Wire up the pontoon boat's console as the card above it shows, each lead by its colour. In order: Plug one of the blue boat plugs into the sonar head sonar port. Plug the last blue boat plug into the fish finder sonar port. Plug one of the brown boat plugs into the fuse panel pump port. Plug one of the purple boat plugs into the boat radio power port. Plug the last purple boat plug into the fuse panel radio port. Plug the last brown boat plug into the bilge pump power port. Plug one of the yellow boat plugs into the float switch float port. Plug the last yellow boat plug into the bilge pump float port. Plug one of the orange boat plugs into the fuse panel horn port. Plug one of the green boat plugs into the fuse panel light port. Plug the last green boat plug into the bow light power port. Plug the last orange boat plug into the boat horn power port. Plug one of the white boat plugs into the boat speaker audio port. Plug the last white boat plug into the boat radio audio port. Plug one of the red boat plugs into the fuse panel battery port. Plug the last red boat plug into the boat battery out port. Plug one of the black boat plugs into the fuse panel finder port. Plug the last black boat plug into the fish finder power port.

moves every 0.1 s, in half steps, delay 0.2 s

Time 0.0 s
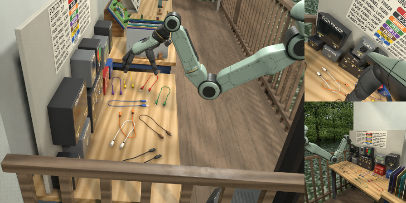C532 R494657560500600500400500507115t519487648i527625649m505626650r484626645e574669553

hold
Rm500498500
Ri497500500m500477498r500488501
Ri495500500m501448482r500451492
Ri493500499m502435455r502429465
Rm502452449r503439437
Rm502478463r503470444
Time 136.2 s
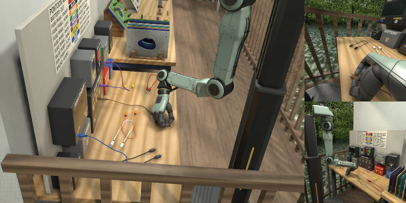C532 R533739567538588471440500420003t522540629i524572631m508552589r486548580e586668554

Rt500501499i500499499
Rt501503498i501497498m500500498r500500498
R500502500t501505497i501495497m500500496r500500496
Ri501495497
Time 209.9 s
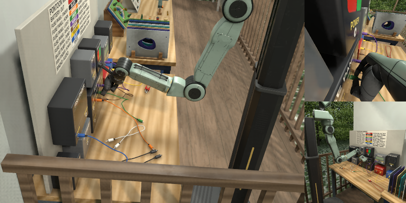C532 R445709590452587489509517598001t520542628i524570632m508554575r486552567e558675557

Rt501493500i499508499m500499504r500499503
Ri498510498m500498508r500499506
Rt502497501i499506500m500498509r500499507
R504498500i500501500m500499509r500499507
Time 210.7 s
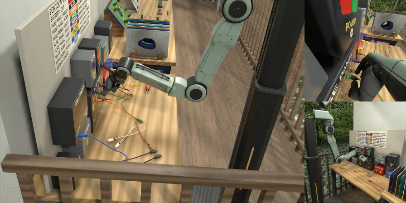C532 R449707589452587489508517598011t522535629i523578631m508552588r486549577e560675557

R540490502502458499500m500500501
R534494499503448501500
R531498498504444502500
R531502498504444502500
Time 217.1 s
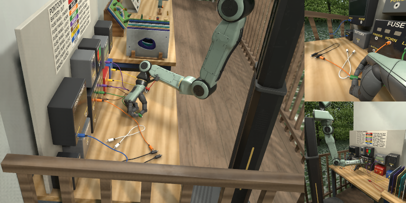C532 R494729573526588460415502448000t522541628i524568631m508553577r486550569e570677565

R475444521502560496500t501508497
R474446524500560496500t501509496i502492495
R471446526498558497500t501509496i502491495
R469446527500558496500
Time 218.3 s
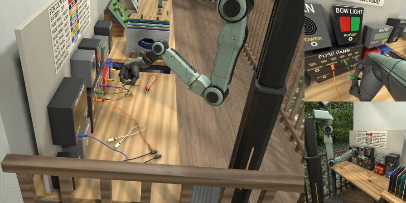C532 R474691589471587460433511573000t522541629i525568631m508554576r486551568e583678555

R467448519496558498500
R460454518496558498500
R455462519496556498500
R448474514497546499500
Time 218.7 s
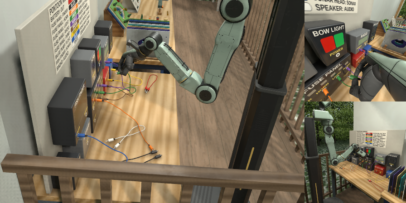C532 R467680594456586474472514595000t522541629i525568631m508554576r486551568e573678558

R447484507497534499500
R465492504499520498500
R485496502500508500500
R497498502
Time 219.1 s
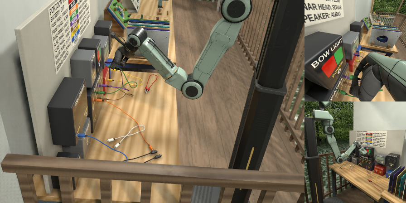C532 R456674597450585487504517598000t522541629i525568631m508554576r486551568e556674560

Rt501507497i500494498
Rt501505498i500497499
hold
Ri501496498m500500501
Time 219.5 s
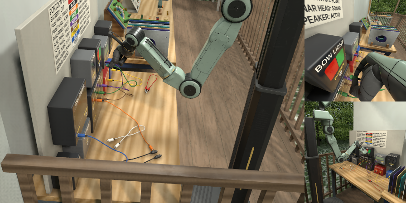C532 R455674598449585488506517598000t522541629i524568631m508554576r486551568e554673560

hold
R496500500499502498500
R488498502501506497500
R482494501500508496500
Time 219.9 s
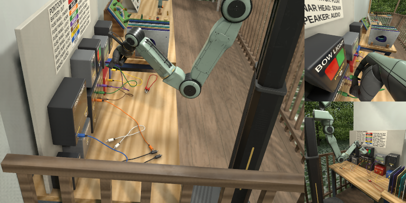C532 R455674598449585488506517598001t522541629i525568631m508554576r486551568e554673560

R479494500500508496500
R481496499501506497500
R487498501
R489498501
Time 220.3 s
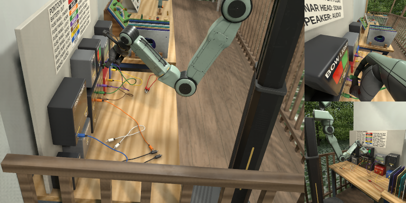C532 R451673598451587491511517598001t522541629i525568631m508554577r486551568e548671561

R489498501
R491500500
R494500501
R494498501
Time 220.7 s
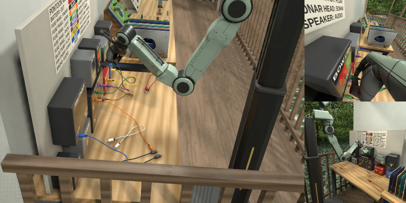C532 R448673598452587491512517598001t522541629i525568631m508554577r486551568e545670561

R489498501i501495497
R489500501t502506497i501494497
R493500499t502507497i501493497m500500499
Rt502508496i501492496
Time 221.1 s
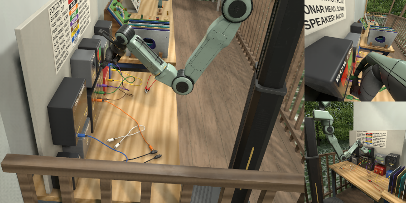C532 R447673598452587491512517598000t521542629i525568631m508554577r486551568e544669561

R496500500t502509496
Ri502491495
Rt503509496
hold
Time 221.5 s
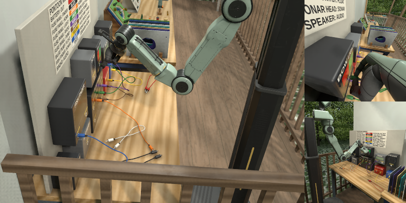C532 R447673598452587491512517598000t521542628i524568631m508554576r486551568e544669561

hold
hold
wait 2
Rt503514493i502486492m500500501
R496500500498498501500t504520489i504481488
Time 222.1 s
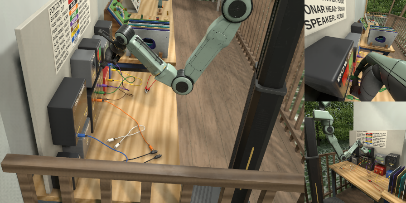C532 R447673598452587491512517598000t522542628i525568631m508554576r486551568e544669561

R491500500498496501500
R487500501t504521489i504480488
R484498500m500500499
R482498501i504480487
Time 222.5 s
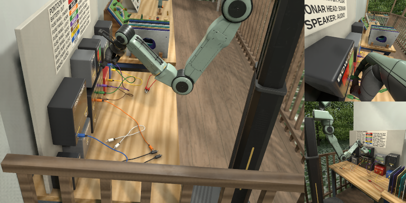C532 R446673598451587490511517598000t521542628i524568631m508554577r486551568e544669561

R479500500
R481500499
hold
hold
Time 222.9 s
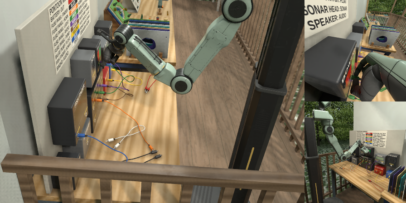C532 R445673598452587490511517598000t520543628i525568632m508554576r486551568e543669561

R491500500
R498500501t504515492i503484490
R498500501t501505498i501494497
Rt500499500i501500500
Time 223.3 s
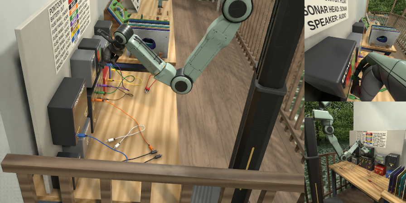C532 R445673598451587490511517598000t520543628i525568632m508554576r486551568e543669561

Ri501501500
Rt500499500
Rt500499500i499502500
R500502500t500497500i499504500
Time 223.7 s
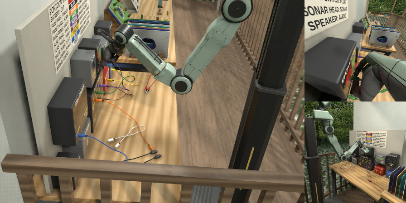C532 R445672598451587490511517598001t520542628i525569632m508554576r486551568e543669561

Rt501492501i499509499m500499504r500499503
Rt502490501i499509499m500499507r500498507
Rt502495500i499505499m500500508r501497508
R504498500t501500500m500500507r500498508
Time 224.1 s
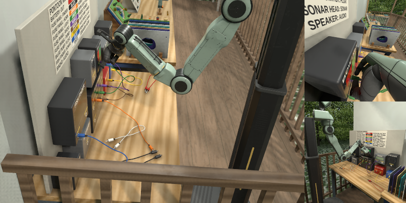C532 R445673598451587490510517598009t520537629i524575631m508553578r486551569e543669561

R524488498i500499500m500500506
R548478496500496500500m500499505r500500503
R566478490502482499500t501501500i500499500
R571488480502468499500r500500501
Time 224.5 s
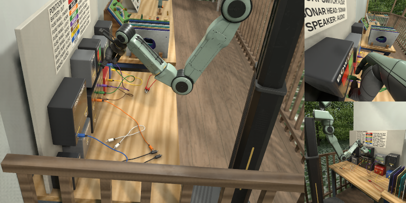C532 R448671598451587490510517598012t522534629i523578631m508553587r486548578e544669561

R566510467503454501500m500500501
R558530453504444500500
R548542447504440500500
R540546445504440502500
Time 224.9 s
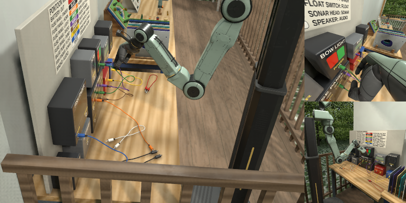C532 R463671592456587478482515597011t522535629i523578631m508552589r486548579e558675560

R535552441502440503500
R534554439501440502500
R536554438502440503500
R536552438500440504500
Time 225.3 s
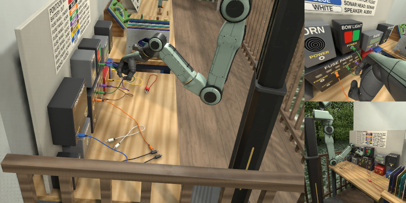C532 R472680580467588465445512582011t522535629i523578631m508552589r486548579e578678556

R537550440500440504500
R535552441500440504500
R533552440500440504500
R533552437499440503500
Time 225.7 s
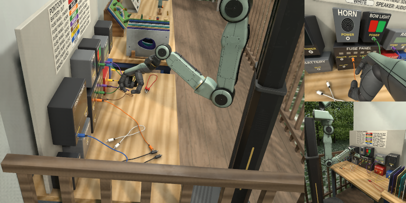C532 R481691565484588455413509549011t522535629i523578631m508552589r486548579e591678552

R535552436498440504500
R535552436498440504500
R536554438498438504500
R534556439498438504500
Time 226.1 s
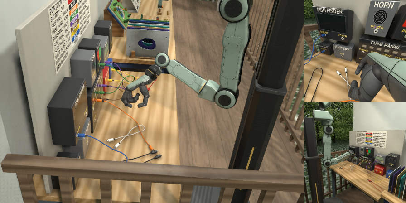C532 R489703551502588453400505505011t522535629i523578631m508552589r486548579e595678550

R533558437497440502500
R533560440497442502500
R524560454497450502500
R517556470498462501500
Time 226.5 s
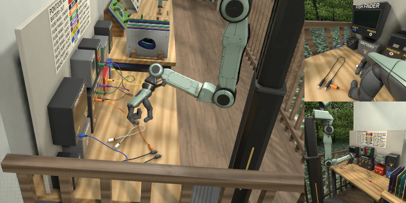C532 R499717535523588458411502454011t522535629i523578631m508552589r486548579e593678552

R509538483498478501500
R504518491497490499500
hold
R500502500
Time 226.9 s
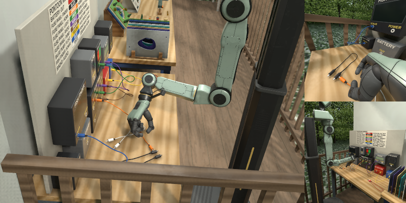C532 R503727530532588464425500433011t522535629i523578631m508552589r486548579e588678554

hold
hold
R513514483500502500500
R527526466501504502500
R531532462501506502500
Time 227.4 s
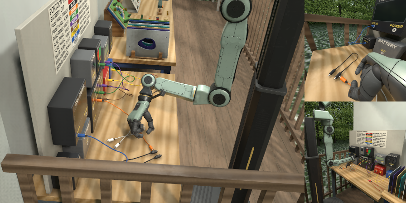C532 R503727529533587464426500433011t522535629i523578631m508552589r486548579e588678554

R528532464500506500500
R517530477500504500500
R507526489
R502518496
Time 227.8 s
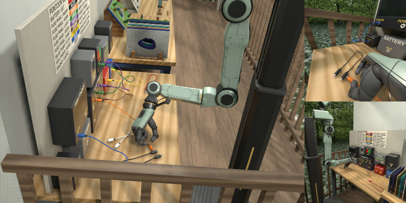C532 R509734521531588463424500435011t522535629i523578631m508552589r486548579e596678553

R502510499t500501500i500498500
R500506500t500504500i501495500
R500504500i501495500
R500504500t500504500i501495500
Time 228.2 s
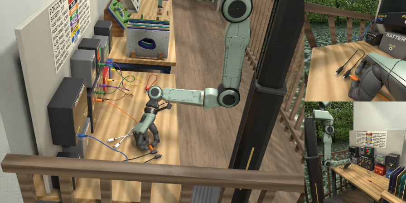C532 R510738520531588463423500436010t522535629i523577631m508552589r486548579e597678553

Ri501495500
Ri500495500
Rt500502500i500498500
R498502501t500499499i500498499
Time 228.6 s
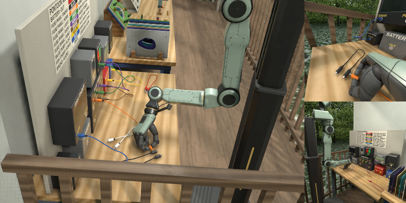C532 R510739520531588463423500436004t523539629i524572631m508552589r486548579e597678553

Rt500502498i501496497m500500497r500501497
Rt500504497i501494496m500499496r500500496
R500500500t500503498i501496498
Rt500503499m500500496r500500497
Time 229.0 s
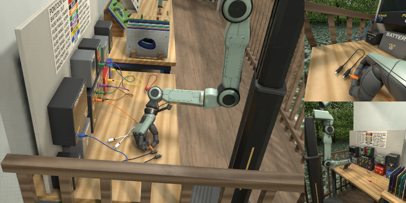C532 R510739520531588463423500436002t523539628i525569631m508552589r486548579e597678553

Rt500502500i500498500m500500496r500500497
R500494500t500503500m500500496r500500497
R500470500i500497499m500500496r500501497
R502444499t501504499i501496499r500501497
